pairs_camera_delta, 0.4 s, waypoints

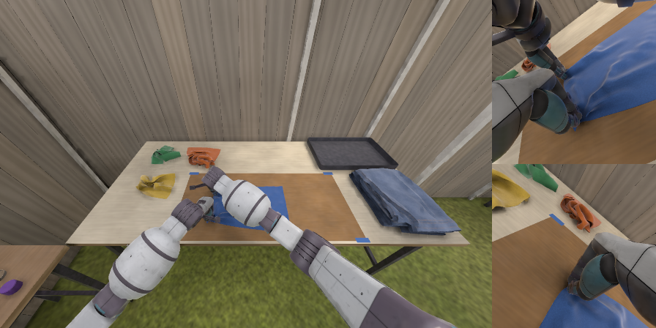R -176 150 915, 0 74 68, -20 -66 72, 0, tips 19 44 154, 26 60 154, 6 61 153. L -177 260 801, 0 74 67, -1 67 -74, 0, tips 19 -51 153, 29 -57 153, 7 -58 152. Base. Head 0 42. Camera 1549, 0 -74 -67

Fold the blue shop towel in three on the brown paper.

R: position x=+0 y=-5 z=-4 thumb thumb_x=+6 thumb_y=+30 thumb_z=-11 index index_x=+3 index_y=-17 index_z=-7 middle middle_x=+0 middle_y=-6 middle_z=-3 | L: position x=-1 y=-4 z=-3 thumb thumb_x=+5 thumb_y=-26 thumb_z=-11 index index_x=-1 index_y=+12 index_z=-6 middle middle_x=+0 middle_y=+5 middle_z=-3 | base forward=+0 left=+0 turn_left=+0.0 | head pan=+0.0 tilt=-0.1
